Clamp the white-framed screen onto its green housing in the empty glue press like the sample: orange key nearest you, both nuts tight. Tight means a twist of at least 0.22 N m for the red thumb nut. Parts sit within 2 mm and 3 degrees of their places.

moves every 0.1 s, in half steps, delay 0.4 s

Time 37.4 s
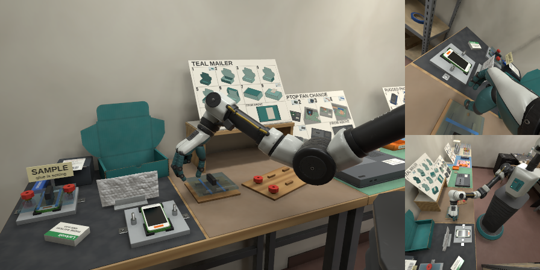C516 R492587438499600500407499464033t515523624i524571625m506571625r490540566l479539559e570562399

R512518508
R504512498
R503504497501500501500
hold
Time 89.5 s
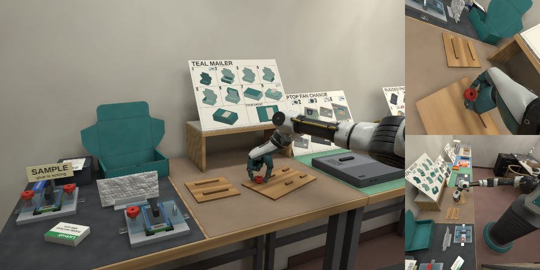C516 R548603462500600500406500535017t515523625i515566626m507544574r490540565l479539559e605547383

R500478497t501513497m500500497r500500497l500500498
R500460497m500500497r500500497l500501498
R501442496
R501434496m500500497r500501498l500501498
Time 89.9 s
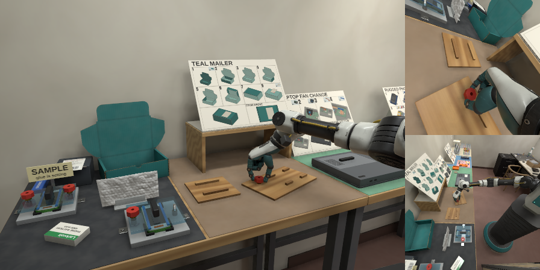C516 R548603462500600500406500535016t515524624i515565626m507544570r491540561l479539556e605547383

R503436497
R501452496
R501472496m500501498r499501499l500501498
hold
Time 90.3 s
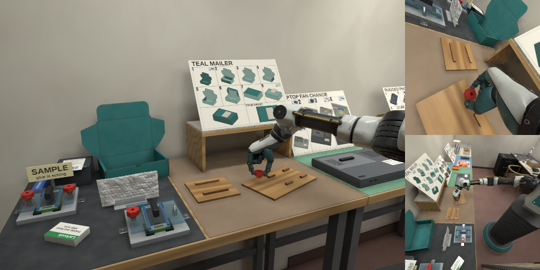C516 R548595462500600500406500535016t515524624i515565626m507544566r491540558l479540553e607544384

hold
Rr500501499
R496496493500498500500
R475496477500496500500
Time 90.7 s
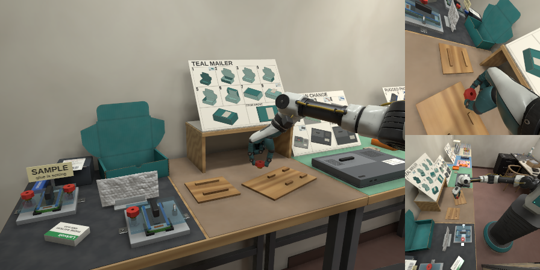C516 R548588462500600500406500535016t515524624i515565626m507544564r490541557l478541551e610539385

R448496456500494500500
R418496436500490500500
R400494422500488500500
R389492417500486500500
R386492414500486500500
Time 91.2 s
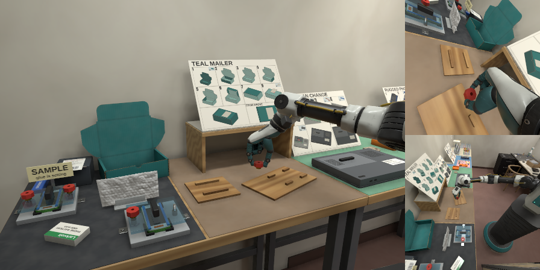C516 R546588460500600500406500534016t515524624i515565626m507545563r490542556l478542551e610539385

R383494417500486500500
R383494417500486500500
R383496417500488500500
R383496414500488500500
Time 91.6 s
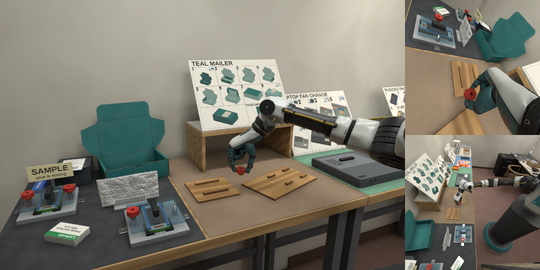C516 R527588446500600500403500526016t515524624i515565626m507545563r490542556l478542551e605547382

R382494410500486500500
R387492410500486500500
R399492418500488500500
R415496433501490501500
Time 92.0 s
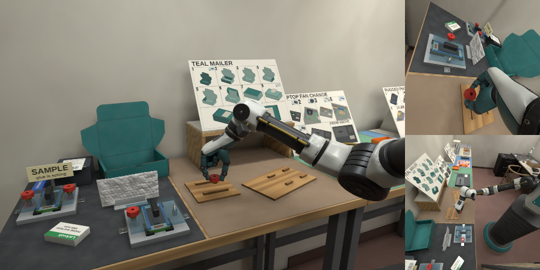C516 R505588431500600500402500518016t515524624i515565626m507545563r490542556l478542551e586560376

R445506459
R475518479500496500500
R497518494
R500510497
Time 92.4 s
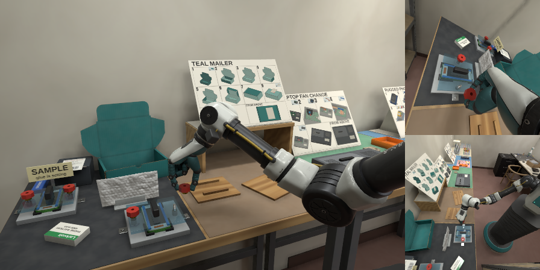C516 R484587415500600499400500509016t515524624i515565626m507545563r490542556l478542551e564567366

R500502497
R500500497
R501498496
hold
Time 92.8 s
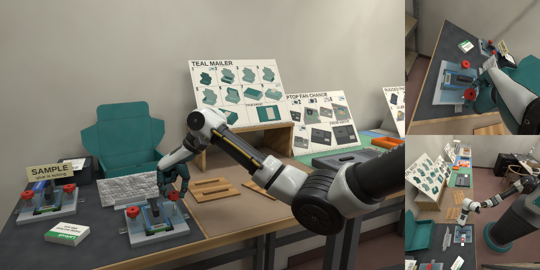C516 R479590411500600499400500507016t515524624i515565626m507545563r490542556l478542551e557569361

R503496497
hold
hold
hold
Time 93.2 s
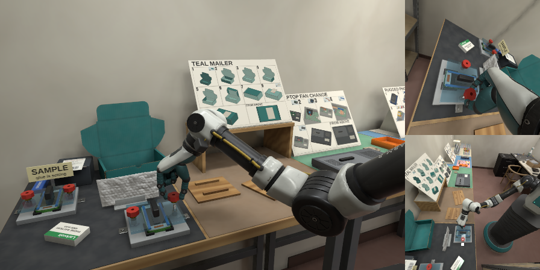C516 R479591411500600499400500507016t515524624i515565626m507545563r490542556l478542551e557569361

hold
R501500499
R501502499
R501504499
R500502497
R501502496
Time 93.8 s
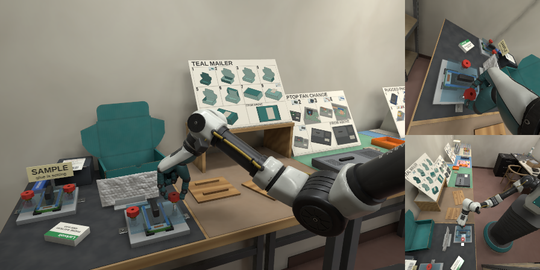C516 R479591411500600500400500507016t515524624i515565626m507545563r490542556l478542551e557569361

R501504496
R500504497
R500504497
R500504497
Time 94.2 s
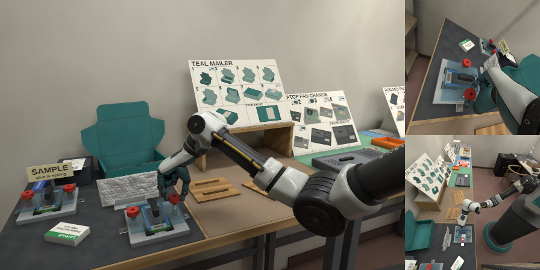C516 R479592411500600499400500507016t515524624i515565626m507545563r490542556l478542551e557569361

R501504499
R501502499
R501502499
R501502499
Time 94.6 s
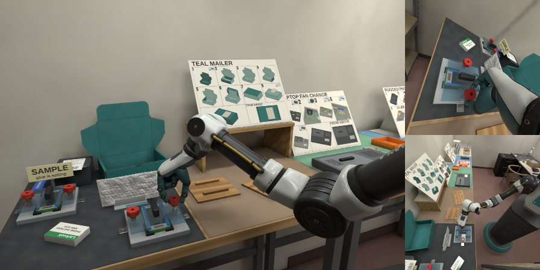C516 R479594411500600500400500507016t515524624i515565626m507545563r490542556l478542551e558570360

hold
R501496499
hold
hold
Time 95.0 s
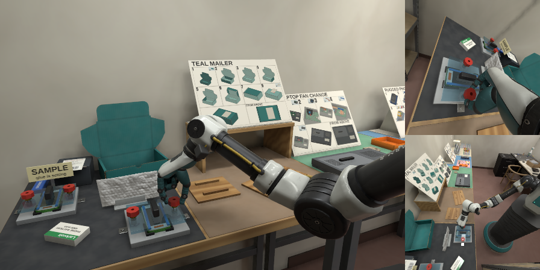C516 R479595411500600500400500507016t516524624i515565626m507545563r490542556l478542551e558570360

hold
hold
hold
R501498499501540499500t500516496i503484495r500501500
R501498499501578499500t500521494i503479493
